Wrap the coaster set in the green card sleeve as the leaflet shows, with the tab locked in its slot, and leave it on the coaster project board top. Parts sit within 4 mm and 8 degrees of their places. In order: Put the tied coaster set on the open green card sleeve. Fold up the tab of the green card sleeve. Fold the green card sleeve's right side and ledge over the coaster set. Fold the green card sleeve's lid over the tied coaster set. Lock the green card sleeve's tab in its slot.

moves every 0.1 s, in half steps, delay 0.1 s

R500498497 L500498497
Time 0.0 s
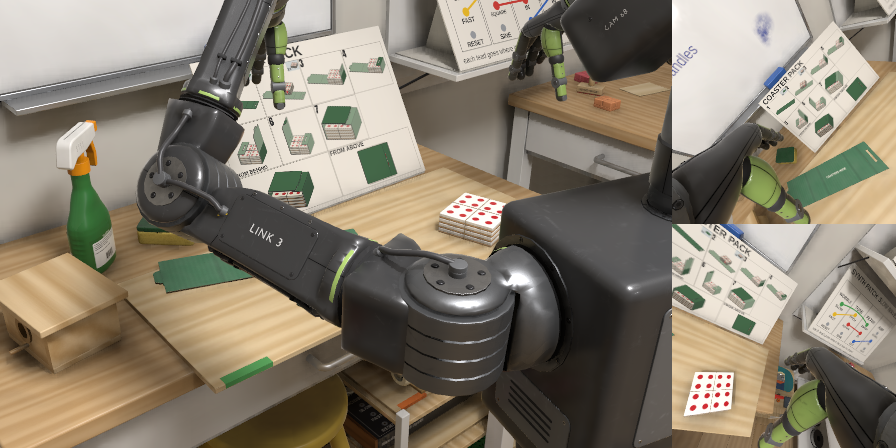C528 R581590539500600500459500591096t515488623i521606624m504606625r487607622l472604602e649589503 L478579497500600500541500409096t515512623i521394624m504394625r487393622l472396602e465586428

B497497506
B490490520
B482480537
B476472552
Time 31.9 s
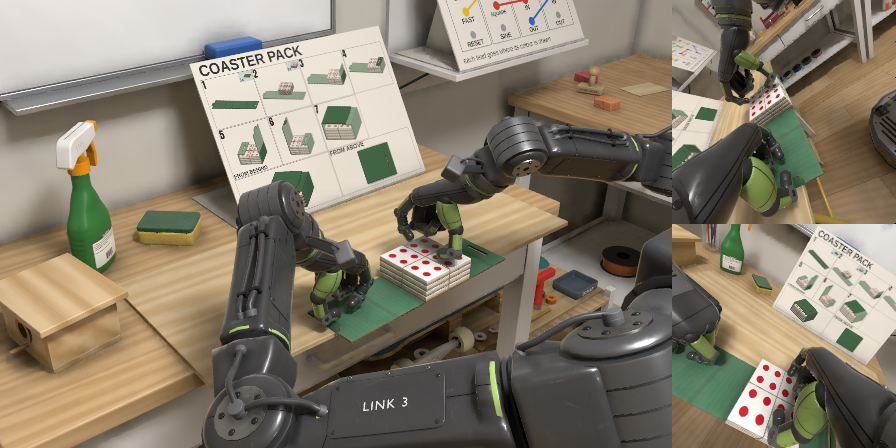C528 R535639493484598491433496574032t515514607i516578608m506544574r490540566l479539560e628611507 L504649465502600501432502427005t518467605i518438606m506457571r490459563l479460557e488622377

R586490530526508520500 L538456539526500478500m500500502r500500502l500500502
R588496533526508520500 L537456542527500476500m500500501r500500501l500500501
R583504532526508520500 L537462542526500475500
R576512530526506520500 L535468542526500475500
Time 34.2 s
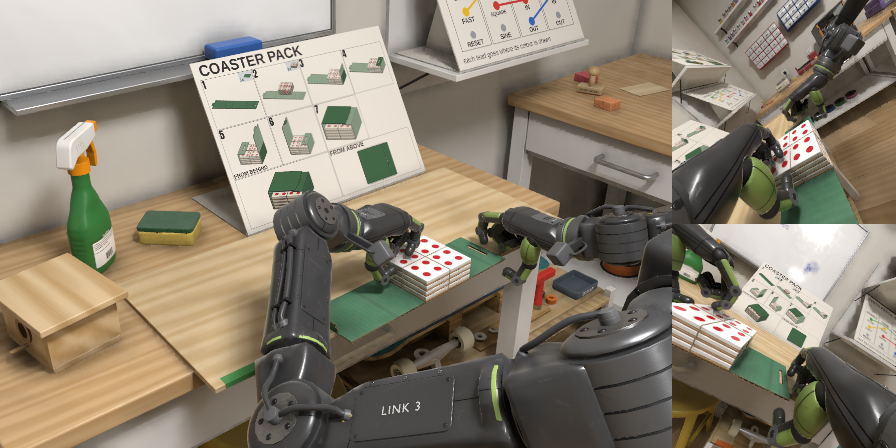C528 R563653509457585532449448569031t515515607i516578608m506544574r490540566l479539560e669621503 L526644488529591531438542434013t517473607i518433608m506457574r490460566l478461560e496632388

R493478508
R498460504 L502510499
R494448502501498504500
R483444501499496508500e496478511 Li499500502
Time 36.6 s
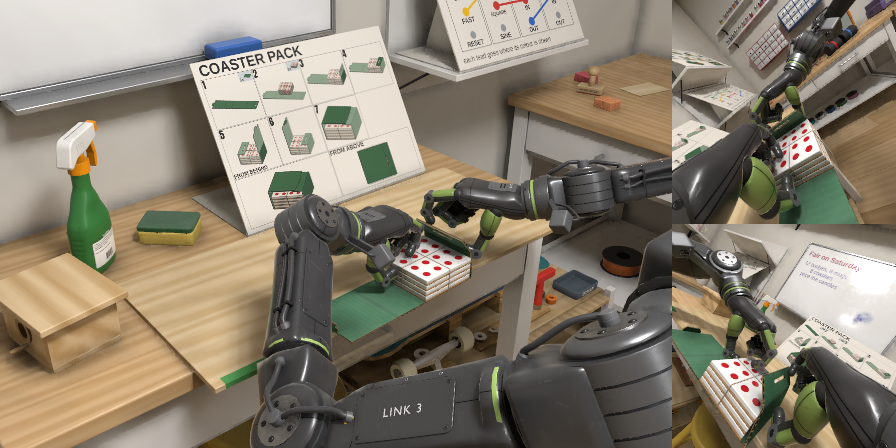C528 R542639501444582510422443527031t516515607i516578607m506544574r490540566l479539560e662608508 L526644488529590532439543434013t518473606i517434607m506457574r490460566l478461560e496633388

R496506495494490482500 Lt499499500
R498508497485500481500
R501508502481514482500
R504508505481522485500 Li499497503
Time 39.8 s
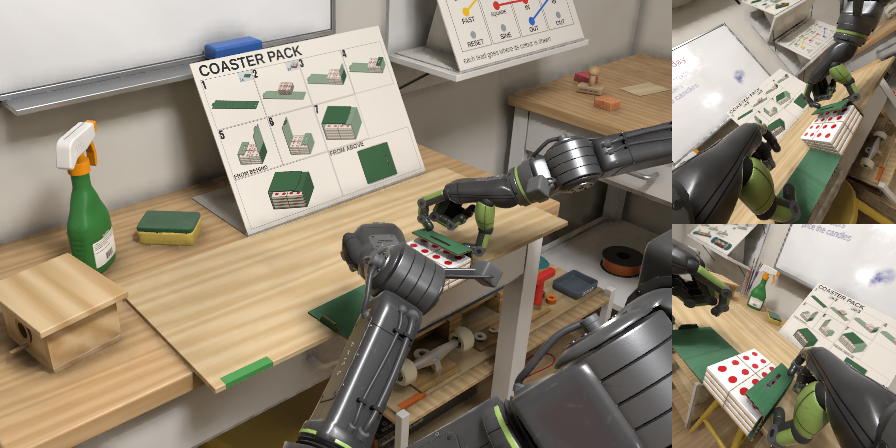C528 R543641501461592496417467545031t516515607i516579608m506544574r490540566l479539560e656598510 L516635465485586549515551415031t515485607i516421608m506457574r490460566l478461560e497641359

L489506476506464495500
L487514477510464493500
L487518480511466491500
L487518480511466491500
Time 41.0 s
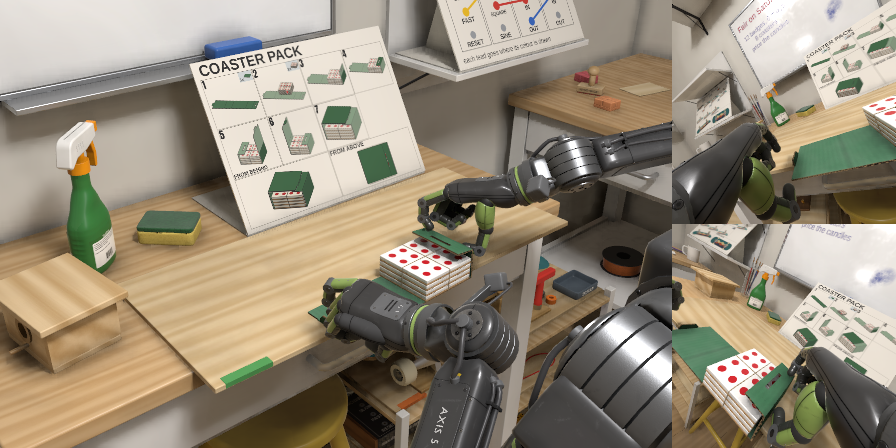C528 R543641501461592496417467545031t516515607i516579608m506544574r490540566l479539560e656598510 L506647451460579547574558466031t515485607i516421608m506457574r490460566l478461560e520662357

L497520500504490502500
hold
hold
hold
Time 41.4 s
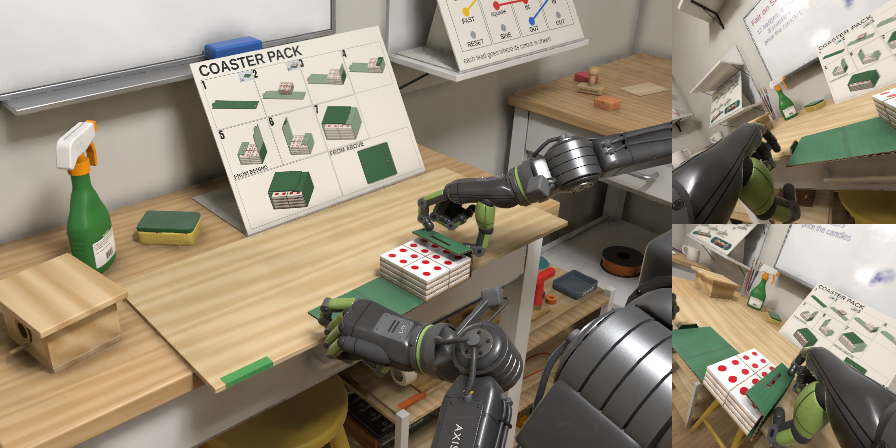C528 R543641501461592496417467545031t516515607i516579608m506544574r490540566l479539560e656598510 L505652451456577546576560474031t515485607i516421608m506457574r490460566l478461560e524664356

hold
Ri499500501
L498500501
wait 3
L485498517
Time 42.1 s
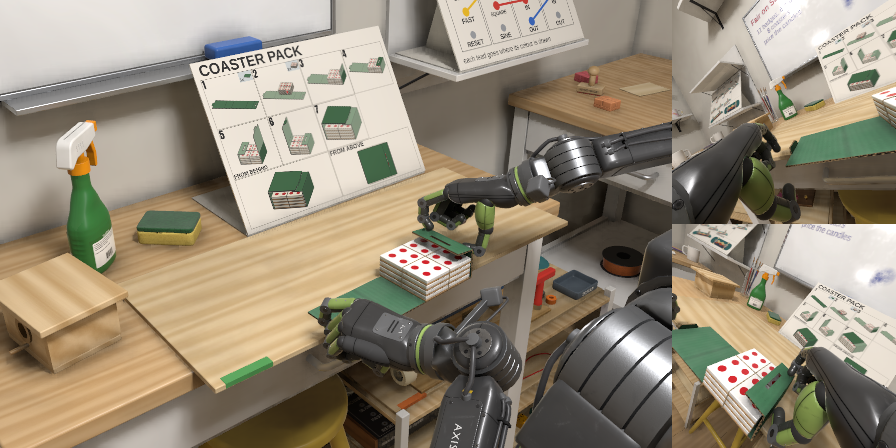C528 R543641501461592496417467545031t516515607i516579608m506544574r490540566l479539560e656598510 L505653451456577546576559474031t515485607i516421608m506457574r490460566l478461560e524664356

L473496531502500499500
L473496531
L483494521e487494520
L493474508e486492521
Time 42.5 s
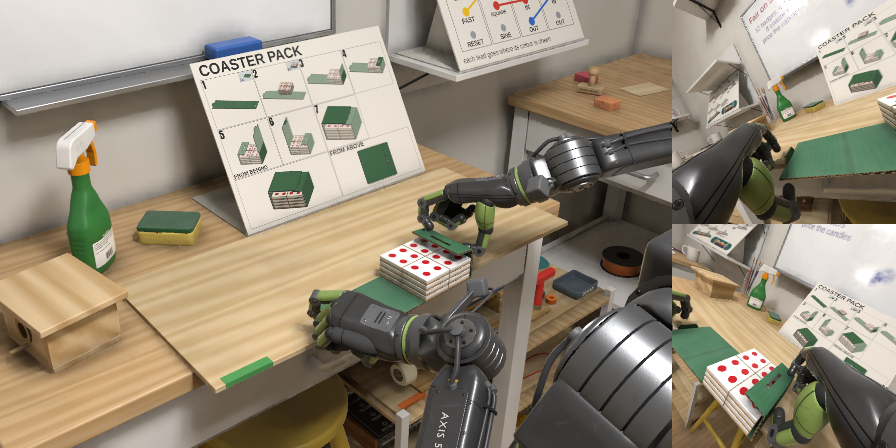C528 R543641501461592496417467545031t516515607i516579607m506544574r490540566l479539560e656598510 L501652456456577546576559474031t515485607i516421608m506457574r490460566l478461560e523664360

L500450503e485492529
L506430508499506498500
L511420517495514496500
L520420530495522496500
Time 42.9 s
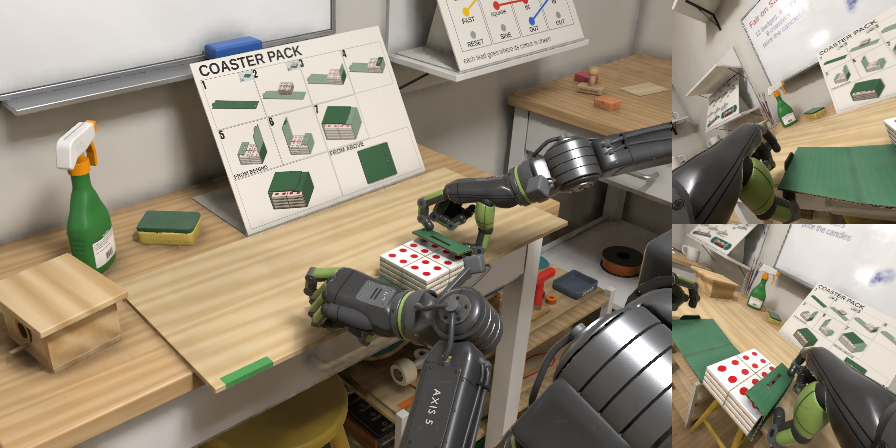C528 R543641501461592496417467545031t516515607i516579607m506544574r490540566l479539560e656598510 L501643458457577547576559473031t515485607i516421608m506457574r490460566l478461560e519662367

L532422541498526497500e476470574
L542428548498526497500t501500500e481466577
L547438552498526497500
L554448557498526497500
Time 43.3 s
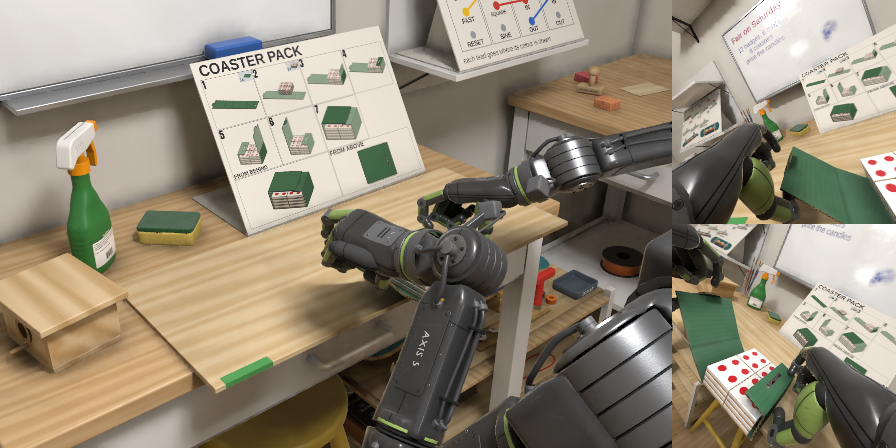C528 R543641501461592496417467545031t516515607i516579607m506544574r490540566l479539560e656598510 L508627466468580551571556458031t515485607i516421608m506457574r490460566l478461560e515656382

L559458560500526497500e505472569
L563470562502524499500e492464555
L562486561502524499500e482460539
L557500557498520491500e482460532
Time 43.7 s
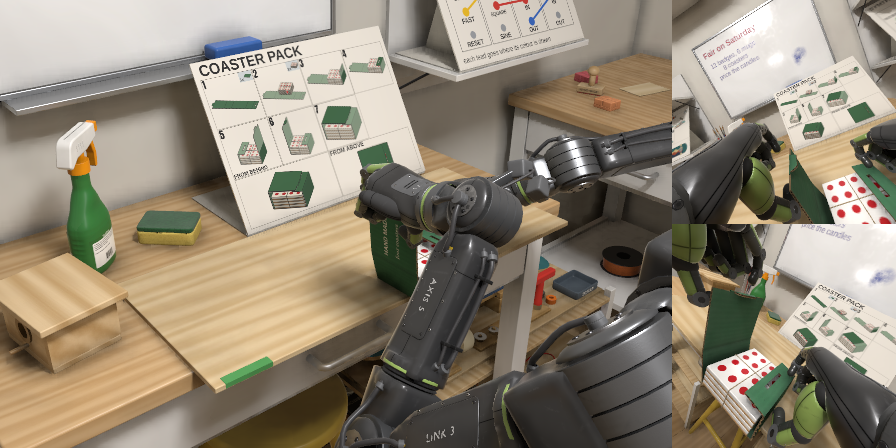C528 R543641501461592496417467545031t516515607i516579607m506544574r490540566l479539560e656598510 L521618480479580556563555445031t516485607i516421608m506457574r490460566l478461560e515649397

L549514551494516482500e485462529
L537526542489510476500e486466524
L526536530482506471500e484470515
L515532516484506472500e482474506
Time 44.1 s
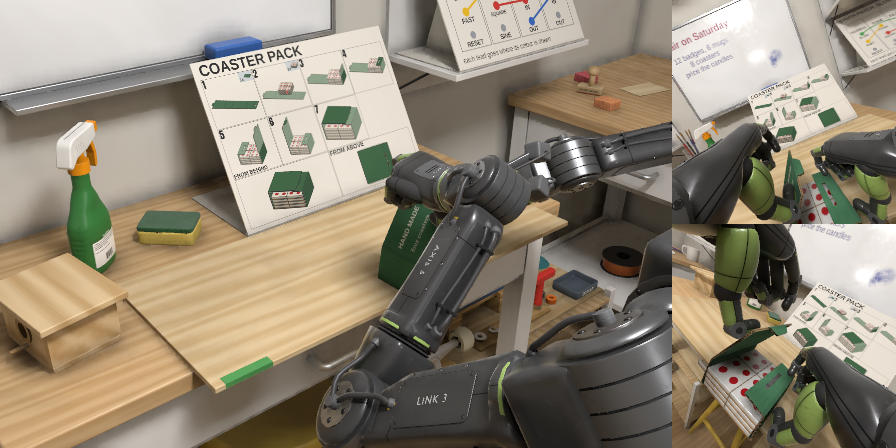C528 R543641501461592496417467545031t516515607i516578607m506544574r490540566l479539560e656598510 L532621491495585553561545435031t516485607i516421608m506457574r490460566l478461560e511640404

L506522505487506480500t501500500e488486501
L501518502488506484500e498496501
L501518502486506485500e496492501
L502520499485510487500e490490497
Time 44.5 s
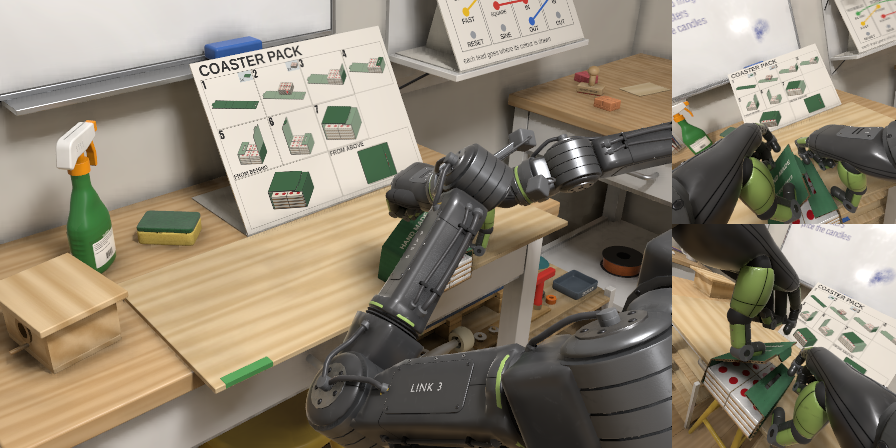C528 R543641501461592496417467545031t516515607i516578607m506544574r490540566l479539560e656598510 L535627493511590543564526428030t516484607i516421608m506457574r490460566l478461560e509637405

L498518494486514488500
L495516494485514491500
L495514494487516493500t499500500
L495510496493518498500
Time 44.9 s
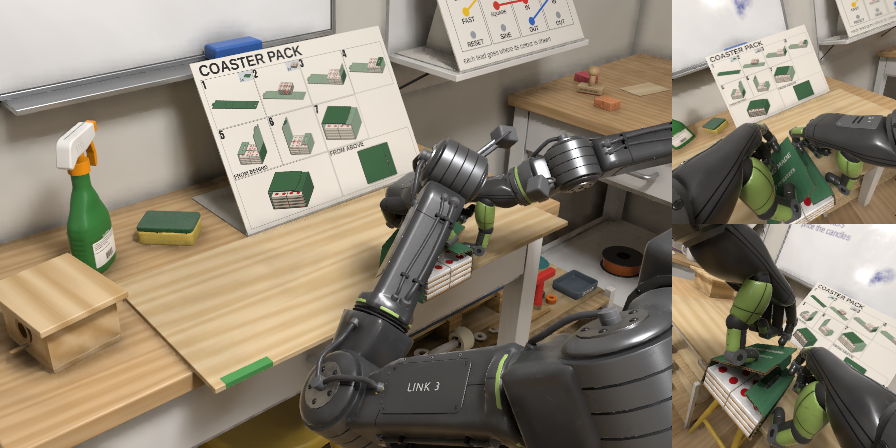C528 R543641501461592496417467545031t516515607i516578607m506544574r490540566l479539560e656598510 L535631492523592531559512420030t517484607i516421608m506457574r490460566l478461560e507635404

L494508495499520506500t499501500
L494506492502520509500
L495504494503520508500
L494504495503520508500
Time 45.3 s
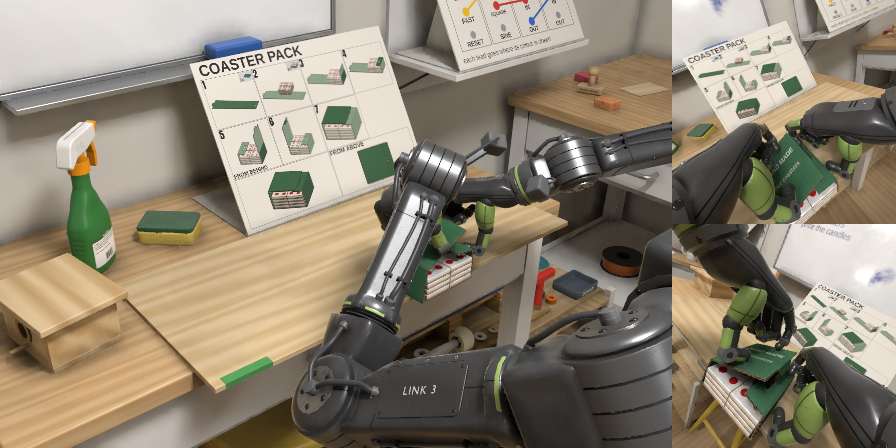C528 R543641501461592496417467545031t516515607i516578607m506544574r490540566l479539560e656598510 L534633491525594524547511412031t516485607i516421608m506457574r490460566l478461560e505635401

L494504495502522509500
Ri499501502 L494504492502522509500
L494502492502522509500
L495502494502522509500i500501500
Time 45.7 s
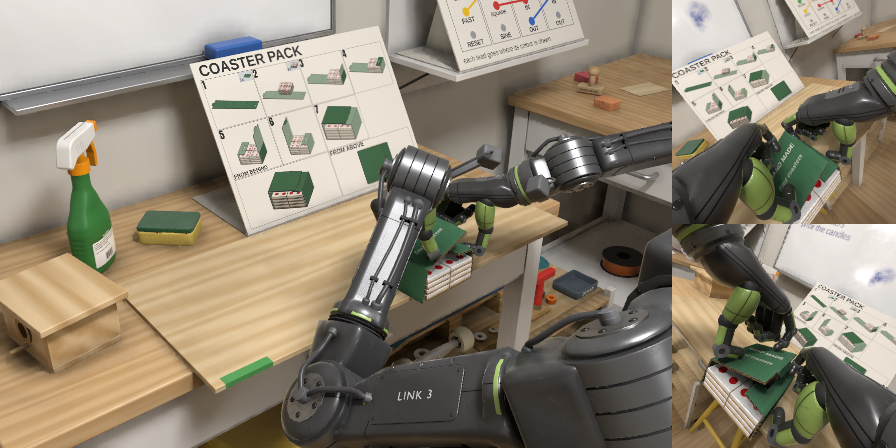C528 R543641501461592496417467545031t516515607i516578607m506544574r490540566l479539560e656598510 L533634490523595522531515406031t516485607i516421608m506457574r490460566l478461560e503634398

L494502495501522512500
L494504495501520512500
L494504495500520510500
L492504493500520510500
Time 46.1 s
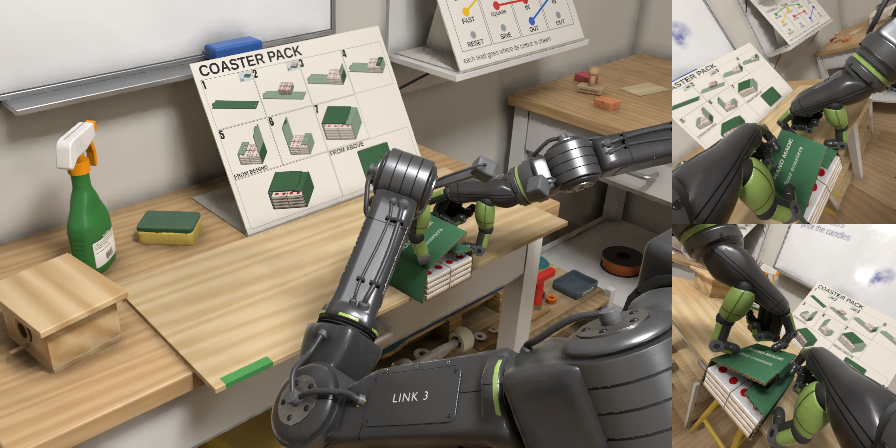C528 R543641501461592496417467545031t516515607i516578608m506544574r490540566l479539560e656598510 L532635489518596520514518403031t516485607i516422607m506457574r490460566l478461560e501633396

L492502493502520509500
L494504495502520509500
L494504495502518509500
L495504494503518510500
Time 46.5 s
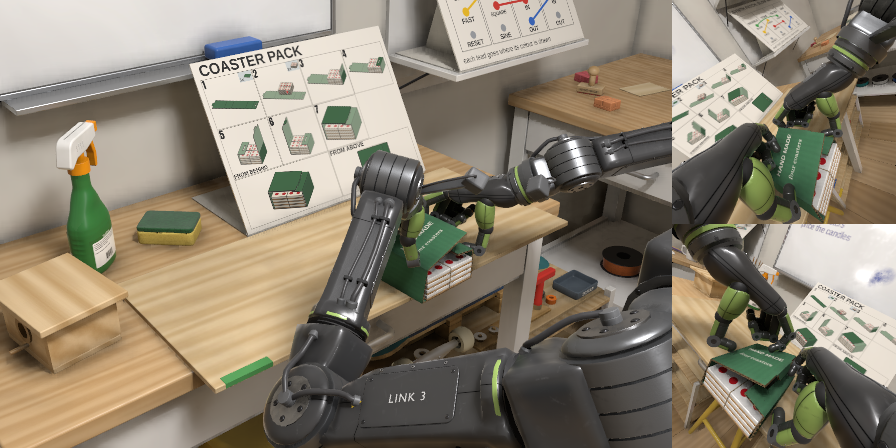C528 R543641501461592496417467545031t516515607i516578608m506544574r490540566l479539560e656598510 L530636488514597519498519402030t516485607i516422607m506457574r490460566l478461560e499632394

L495504494505520509500
L494504495503520508500i500500501
R502506499500502497500 L494506495503520508500
R503506500499504498500i499502501 L491506495509522511500
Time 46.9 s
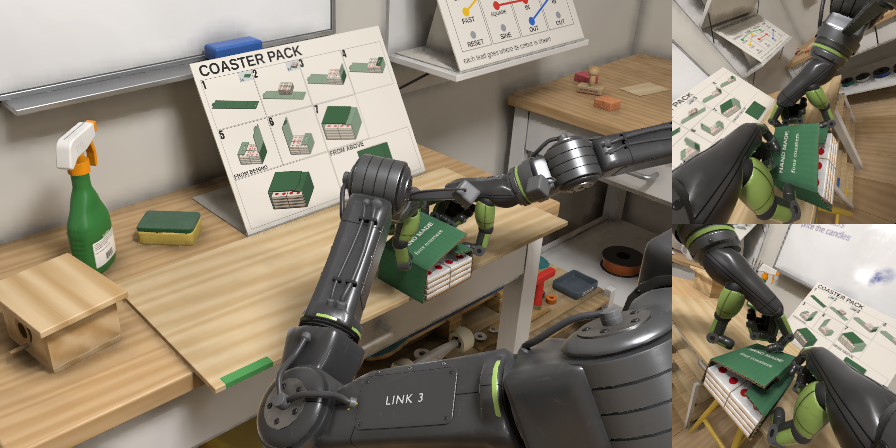C528 R543641501461592496417467545031t516515607i516578608m506544574r490540566l479539560e656598510 L528637488510597520482521404031t516485607i516422607m506457574r490460566l478461560e497631392

R504508502497506500500 L491508495517524512500
R506508505497508500500 L496510495526516510500
R508506507499510498500 L503510498533504507500
R506506505499508498500 L504510499536500505500
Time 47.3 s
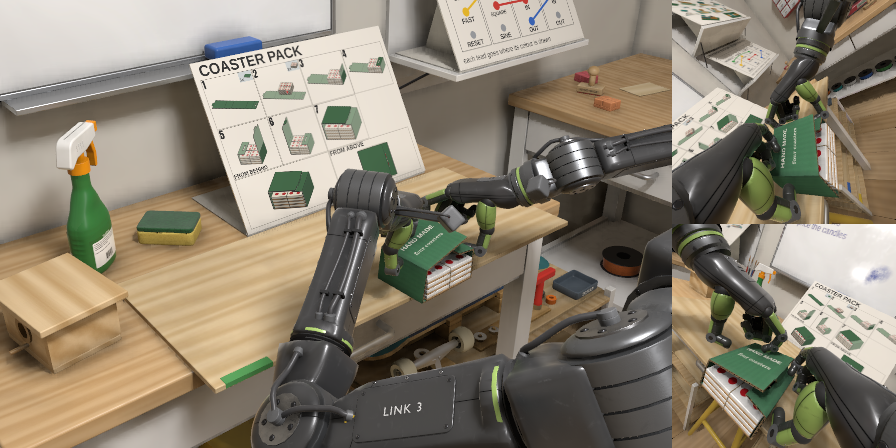C528 R543641502460592496419467548031t516515607i516579607m506544574r490540566l479539560e657599510 L527638487506595530466531411031t516485607i516421608m506457574r490460566l478461560e497633387

R505508504499506498500i499500501 L504508499534500504500
L503506500
R503506500 L503504500503500500500
R503506500499502498500
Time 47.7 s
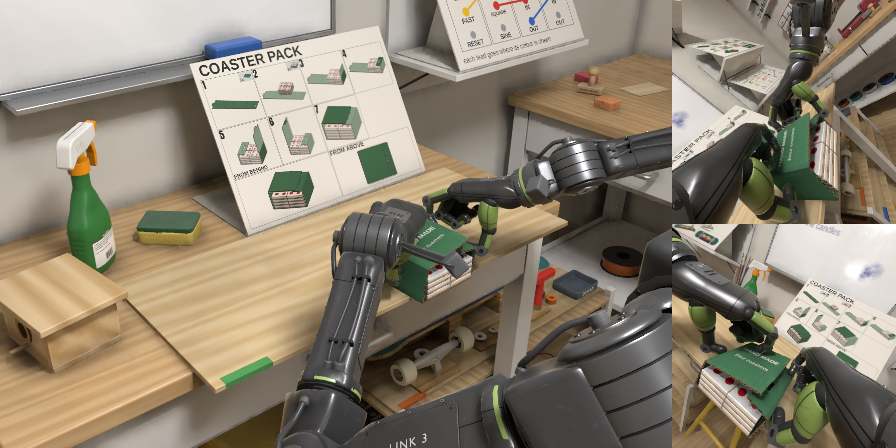C528 R544641502460592498421467551031t516515607i516579607m506544574r490540566l479539560e657599510 L527640488503587550465548419031t516485607i516421608m506457574r490460566l478461560e499641379

L503500500498500501500
Li500500499
hold
Ri500499502
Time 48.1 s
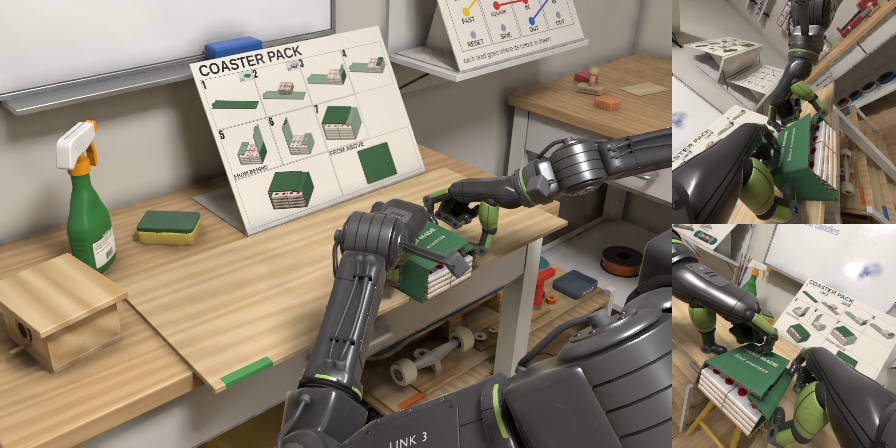C528 R544641502460591498421467552031t516515607i516579607m506544574r490540566l479539560e658599510 L527640488503587549465547419031t516485607i516422608m506457574r490460566l478461560e499641380

hold
hold
R503506500499504498500 L499500498497500500500i500501501
R507506502 L499500498497498500500
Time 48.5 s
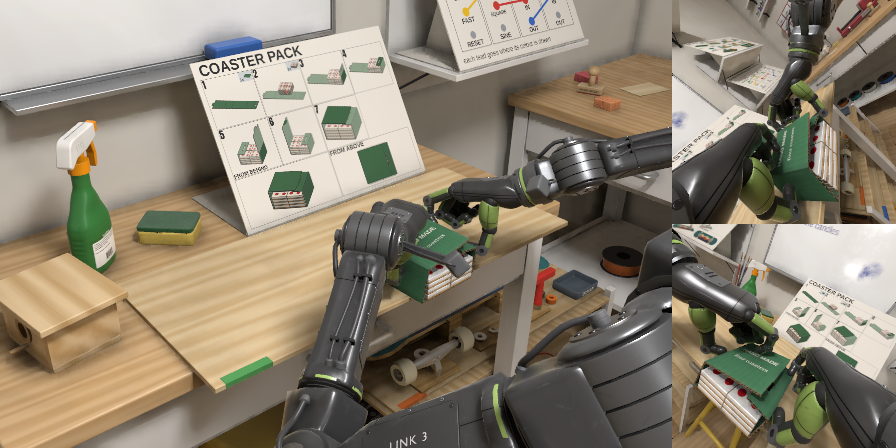C528 R544641503460591498421466552031t516515607i516579608m506544574r490540566l479539560e658599510 L528640488503587549465547419031t516485607i516421607m506457574r490460566l478461560e499641380

R507506502498504497500 L500500500497496500500
R504506502 L502502499496496501500
R499506498i499498500 L500502497496498501500
R496506495500498500500e493496500 L500500497496498501500
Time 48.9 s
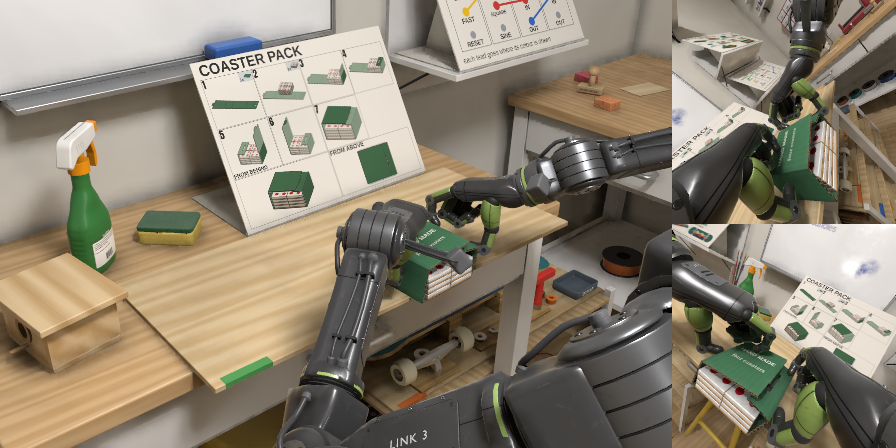C528 R545641503460592498422467554031t516515607i516579608m506544574r490540566l479539560e658599510 L528640488502588547467545417031t516485607i516422608m506457574r490460566l478461560e499640381

R495506494 L499500498497498500500
R496506495500496497500
hold
R499506496
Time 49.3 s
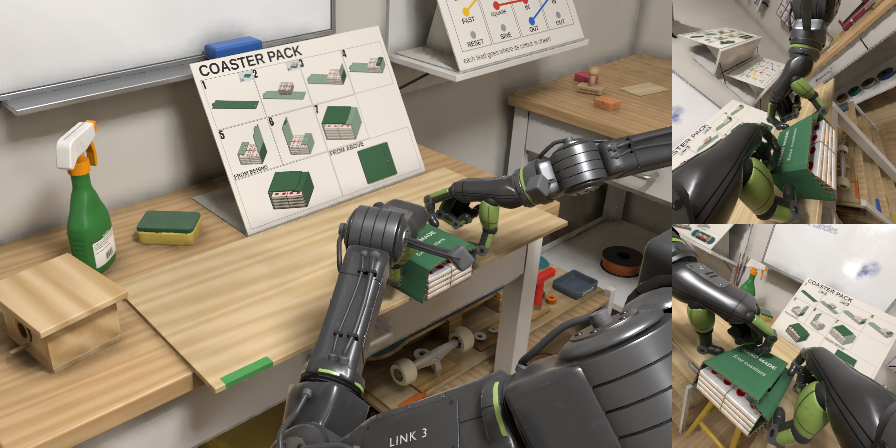C528 R545641503460592497421467552031t516515607i516578607m506544574r490540566l479539560e658598510 L528640488502589545468543416031t516485607i516422608m506457574r490460566l478461560e499640381

hold
hold
hold
R499506496 L501500494498490497500
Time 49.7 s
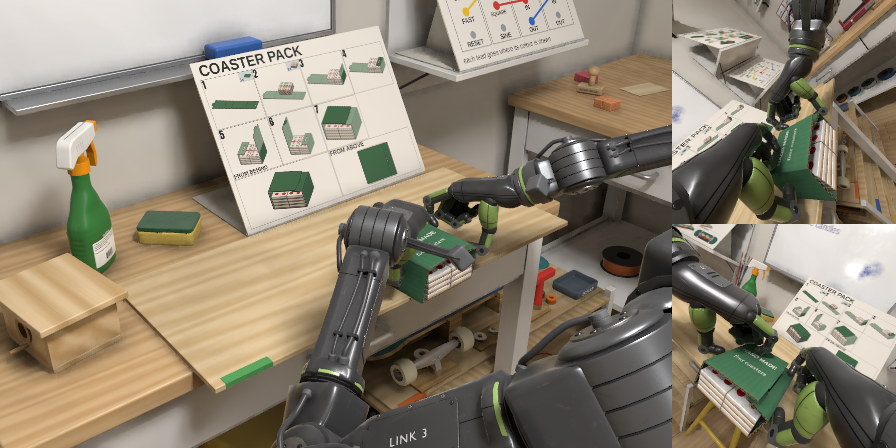C528 R545641503460592497421467552031t516515607i516578607m506544574r490540566l479539560e657598510 L527640488502589545468543416031t516485607i516422608m506457574r490460566l478461560e499640381

R498506494 L498500491497480492500
R498506494 L500500490495478491500
R495506494500498497500 L500500490495478491500
R494506492 L498500491497482492500
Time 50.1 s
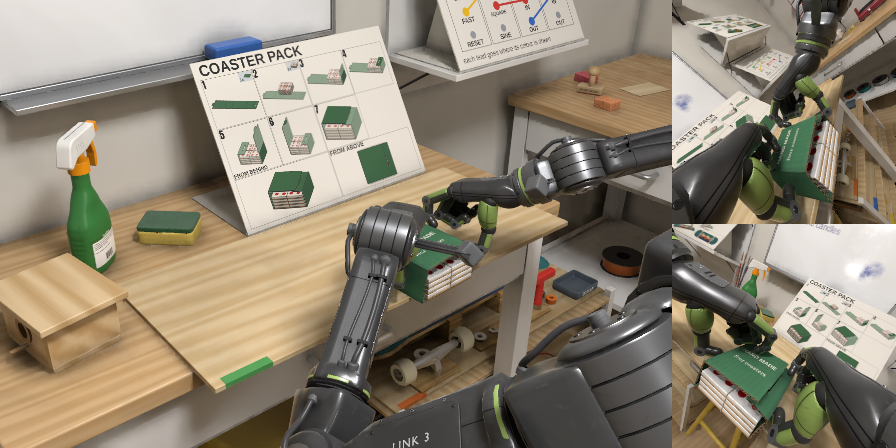C528 R544641502460592497421467551031t516516607i516579607m506544574r490540566l479539560e657598510 L527641487501590543479543412031t516485607i516421608m506457574r490460566l478461560e500642381

R494506492499498498500 L498500491496486495500
R495506494499498498500 L497500492498490497500
R496506495 L499500496498492497500
L500500497
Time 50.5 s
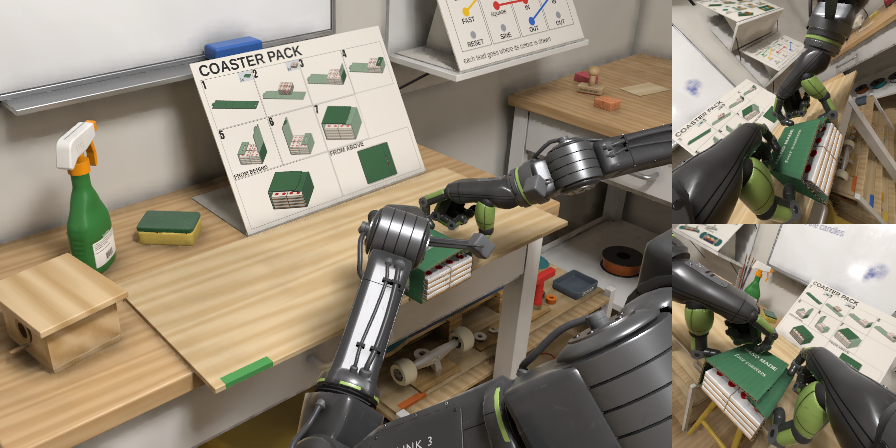C528 R543641501460592497420467550031t515515607i516578607m506544574r490540566l479539560e656598510 L527641485500591541491541409031t516485607i516421608m506457574r490460566l478461560e502644381

hold
Rt501500500
hold
Ri499500501
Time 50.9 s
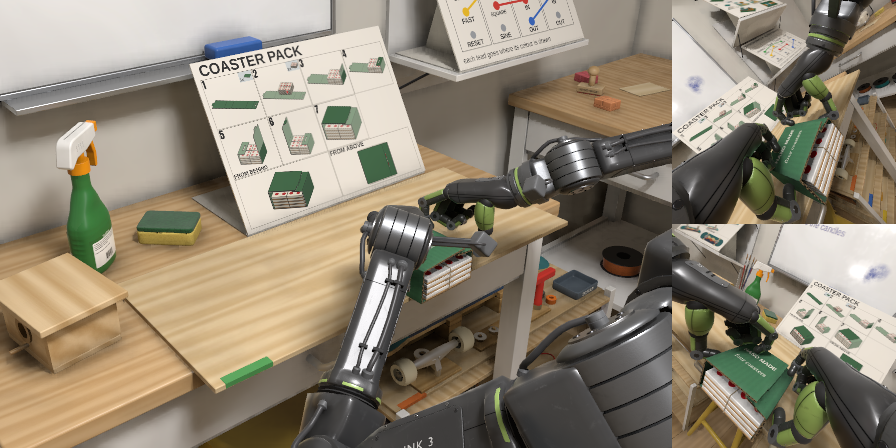C528 R543641501461592497420467549031t515515607i516578607m506544574r490540566l479539560e655598510 L527641485500591541494541409031t516485607i516421608m506457574r490460566l478461560e502644381

hold
R500506497501500502500 L500500497500498500500i500502500
R499504498502500503500t502500500 L502502499499496498500
R499502498505500506500 L502502499496496498500
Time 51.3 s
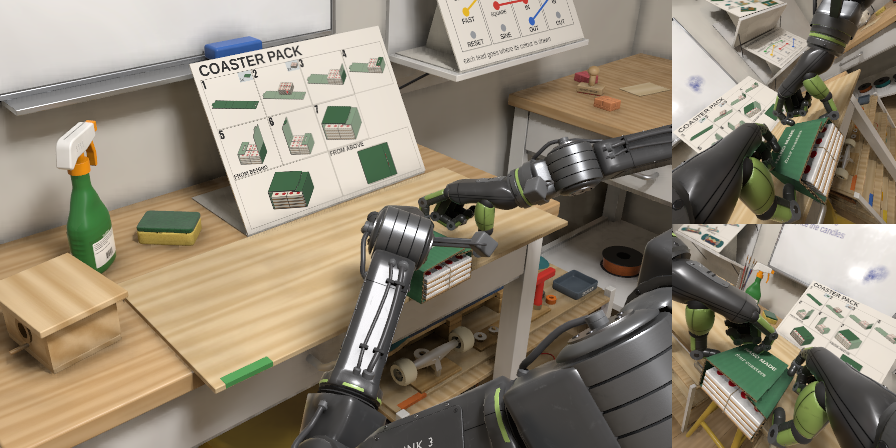C528 R543641501459591497420466549031t515516607i516579607m506544574r490540566l479539560e656598510 L527641485500591541495541409031t516485607i516421608m506457574r490460566l478461560e502644381

R500500500506502511500 L502502499496496498500
R500496500508504514500 L502504496494498499500
R500494500509504515500 L502508496493498500500t501499500i500502500
R499494498506502511500i500500499 L502510496490496500500
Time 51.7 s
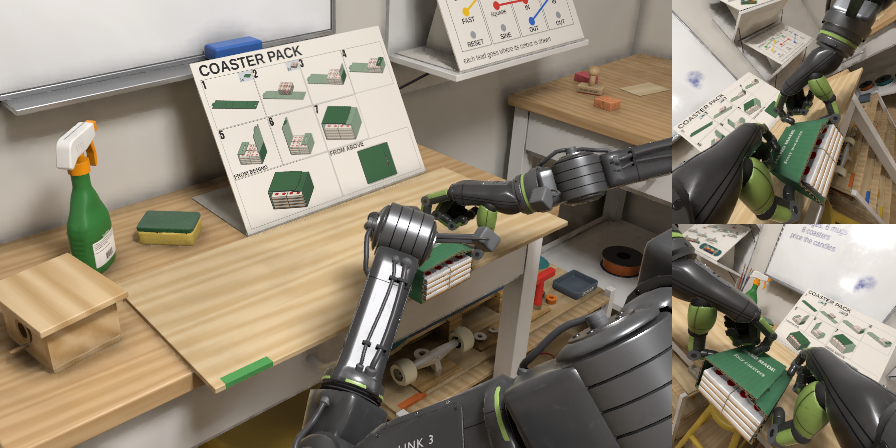C528 R543641502452588502423457548031t516515607i516578608m506544574r490540566l479539560e658602510 L527641485500592538497538408031t515485607i516421607m506457574r490460566l478461560e503644383

L502512496487496500500
L503516498486498498500t501500500
R499496498 L503518498487498500500
L502518496i500504502
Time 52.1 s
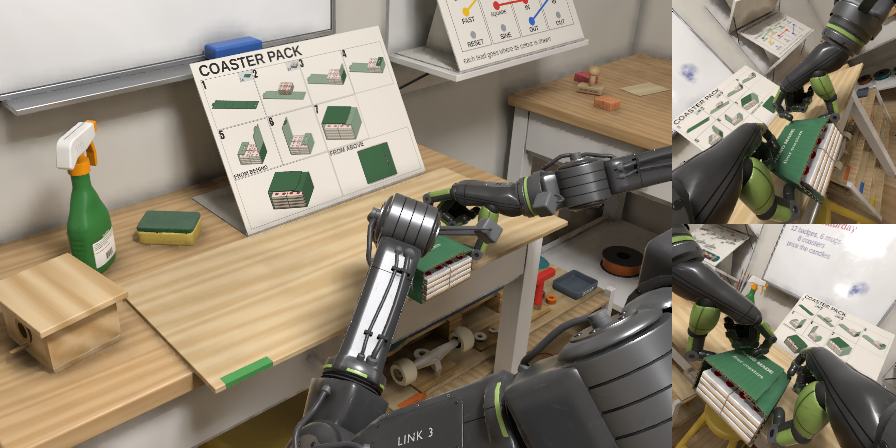C528 R543641502450586504425454547031t516515607i516578608m506544574r490540566l479539560e659604509 L527641485500595533499532405031t515484607i516420606m506457574r490460566l478461560e503643385

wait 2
L500516497t502500499i500505503
L500510497504504499500
L500504497513506500500i500505503
L499500498517506502500i500505503
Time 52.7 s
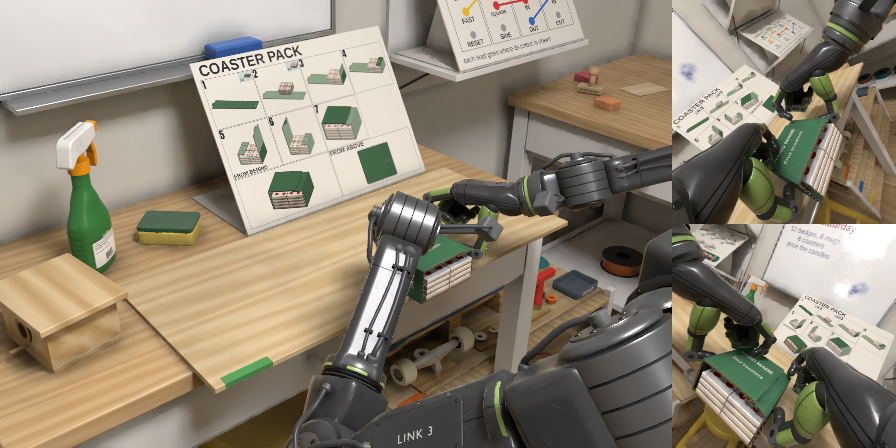C528 R542641502449586504425454547031t516515607i516578607m506544574r490540566l479539560e659604509 L527641485500594534499534406031t516485607i516421607m506457574r490460566l478461560e503643385

L498496501514506502500
L500496500508504501500
Li501502499
Li500501499
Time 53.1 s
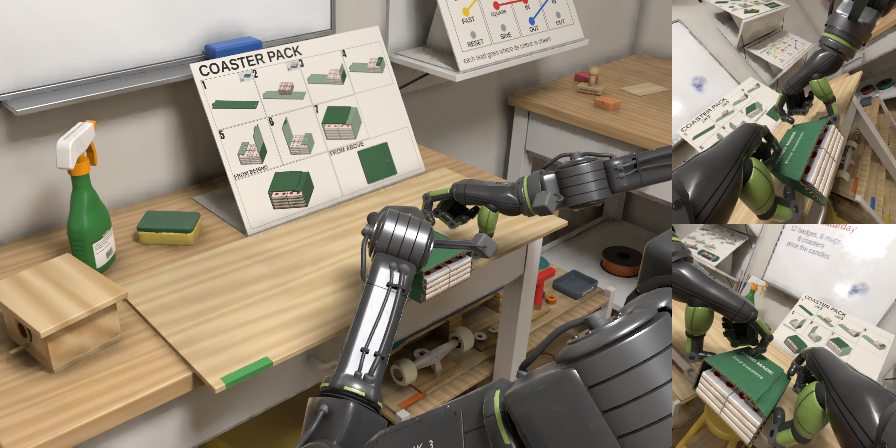C528 R542641502450586504425454547031t516515607i516578607m506544574r490540566l479539560e659604509 L527640485500590543495543410029t516485607i516424610m506457574r490460566l478461560e503645381

Li500500498
Li499497499
L501496502503500500500i500497499
L501496502507502500500
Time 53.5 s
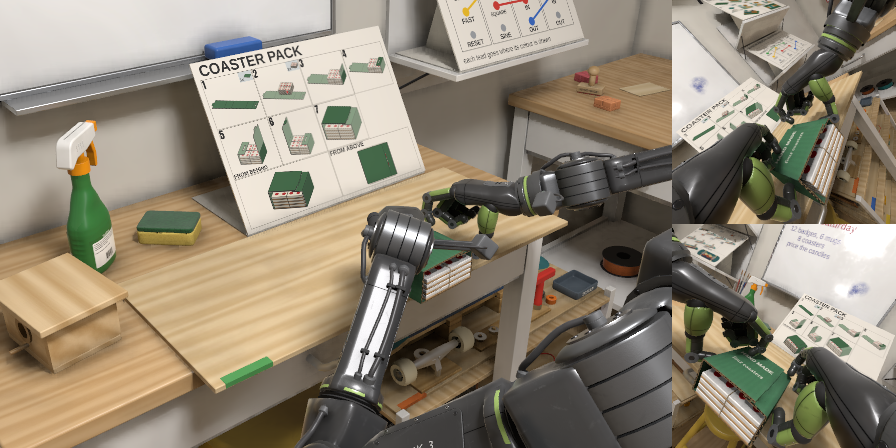C528 R542641502450586504425454547031t516515607i516578607m506544574r490540566l479539560e659604509 L527640485500590543495543410029t516484607i516424608m506457574r490460566l478461560e503645380

R498498497 L502494503510502500500t500500499
R492498503 L496496508t500500499i500499500
R487498510 L489496516t501500500
R482500519 L484496522t501500500
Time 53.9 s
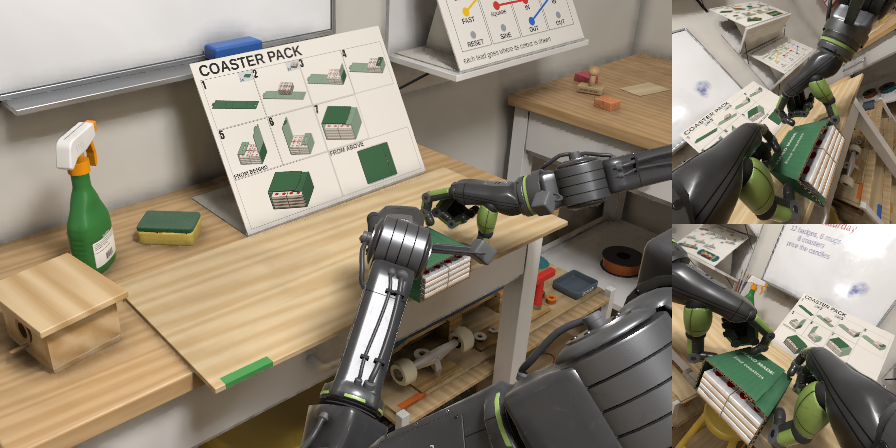C528 R542640502450586504425454547031t515515607i516578607m506544574r490540566l479539560e658604509 L526640486501588547494547412030t515484607i516422608m506457574r490460566l478461560e503646379

R478500524 L481496527503502500500
R477498526t503500500 L480496530t501500500
R477498523 L479496529
R482498516e484496502 L485496519
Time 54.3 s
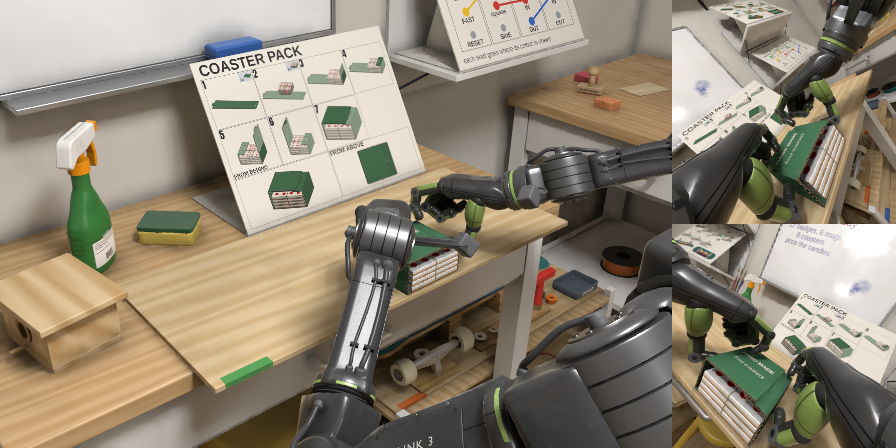C528 R538641508450586504425454547031t515516607i516578607m506544574r490540566l479539560e655604510 L522640492501588547493547412031t515485607i516422608m506457574r490460566l478461560e502644383

R487498510e488498501 L491498512
Re493500500
L501496502t502500500
hold
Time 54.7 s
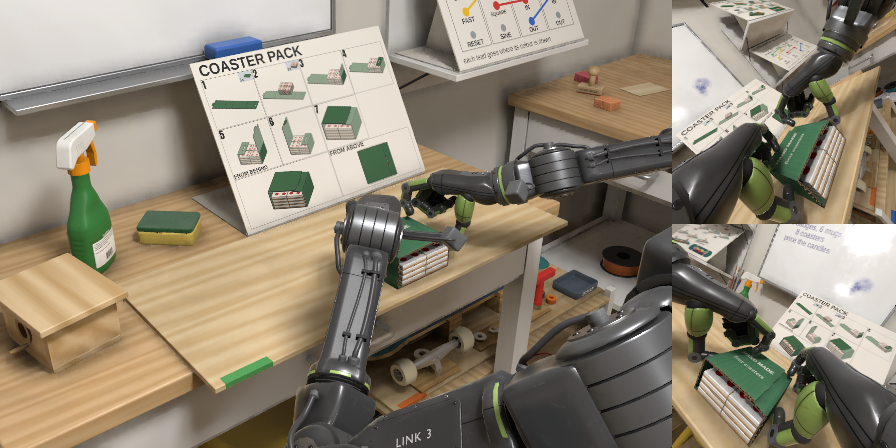C528 R535641511450586504425454547031t516515607i516578607m506544574r490540566l479539560e653603510 L519640495501588547493547412031t515485607i516422608m506457574r490460566l478461560e502643384

Rt503500500
R503496500 L500494497
R513490507 L491484489t502499499
R529478511 L486470475
R545458506t499500500 L488450459t500499500
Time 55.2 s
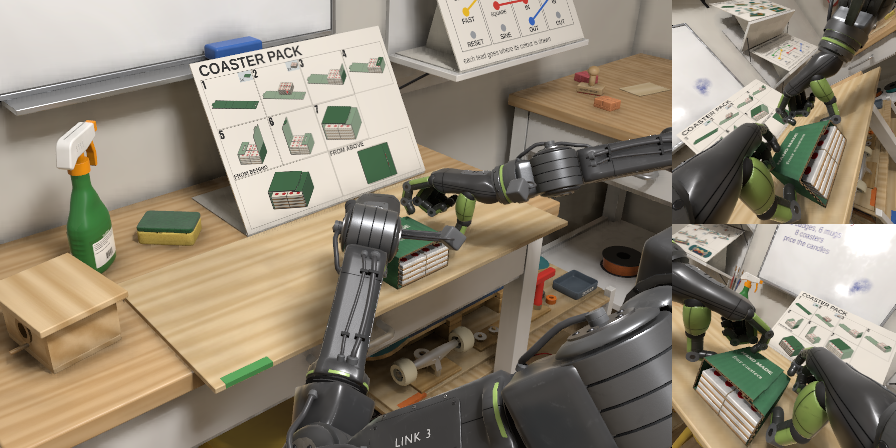C528 R536640512449586504425454547031t518515607i516578607m506544574r490540566l479539560e654602510 L519639494501588547493547412031t517485607i516422608m506457574r490460566l478461560e502642384

R553440497t498500500e551458494 L494436446t499500500
R555434493e555456490 L498432441e485488487
R551438491500500500500e551464488 L498436446e474466480
R538452493t499500500e541474488 L499452460
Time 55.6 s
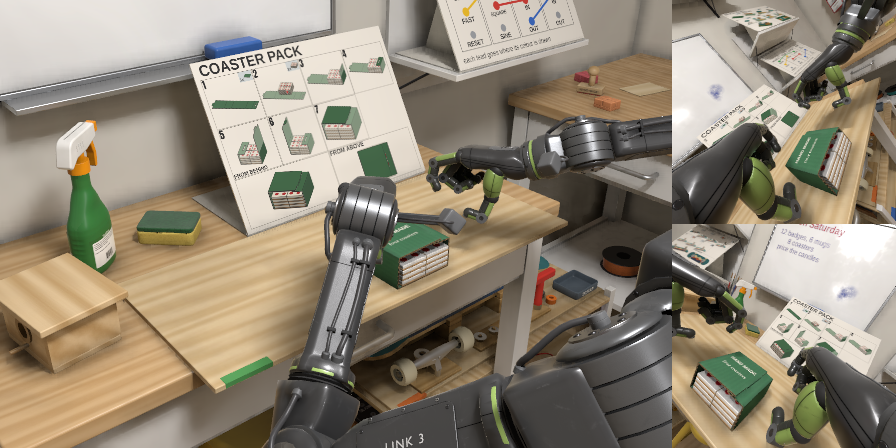C528 R547629512449586504425454548031t517515607i516578607m506544574r490540566l479539560e665595509 L517627484501588548493548412030t516484607i516421608m506457574r490460566l478461560e497639379

R525468496e524484492 L498468471
R512484499e512492496 L501486484
hold
hold
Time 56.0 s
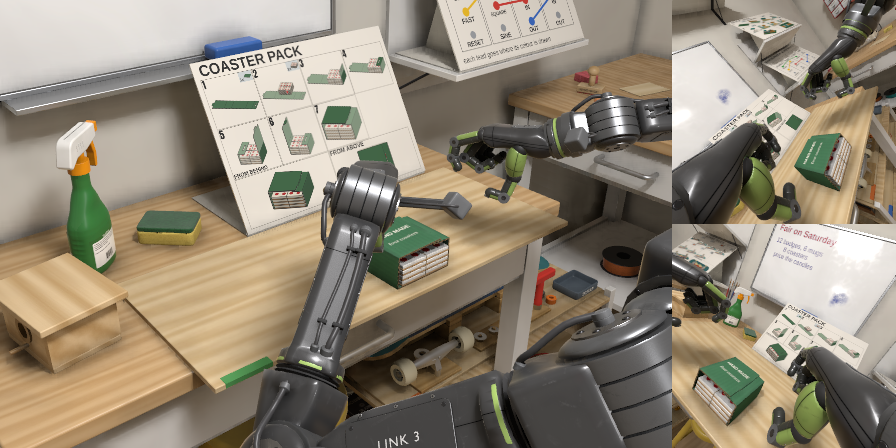C528 R552621511449586504425454548031t516515607i516578607m506544574r490540566l479539560e671591507 L517619477501588548493548412030t516484607i516421608m506457574r490460566l478461560e493633376

hold
L502496499
R500498497
hold
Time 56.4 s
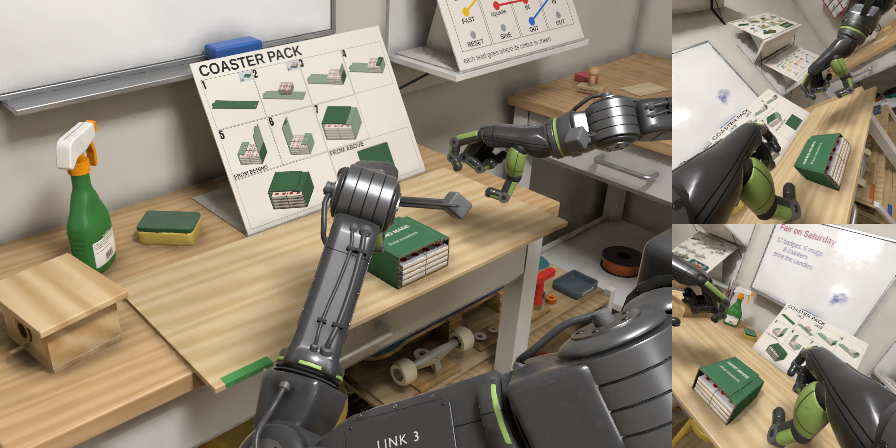C528 R553622511449586504425454548031t516515607i516578607m506544574r490540566l479539560e672591507 L517620477501588548493548412030t516484607i516421608m506457574r490460566l478461560e493634376

hold
hold
hold
hold
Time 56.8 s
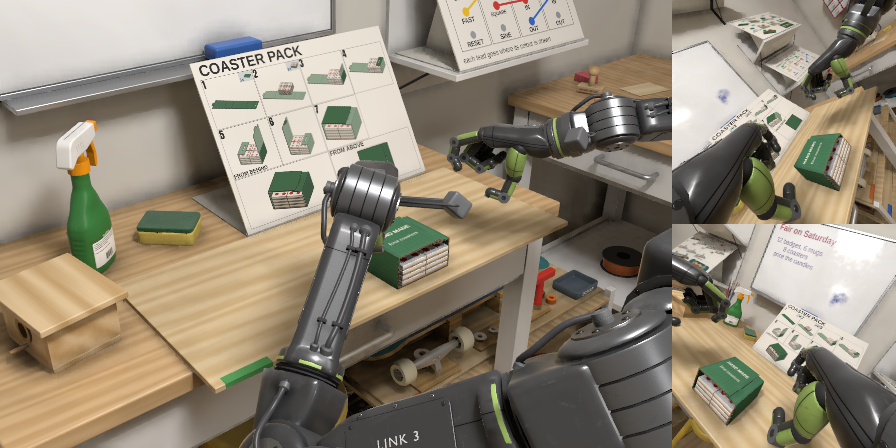C528 R552622511449586504425454548031t516515607i516578607m506544574r490540566l479539560e672591507 L517620477501588548493548412030t516484607i516421608m506457574r490460566l478461560e493634376

hold
hold
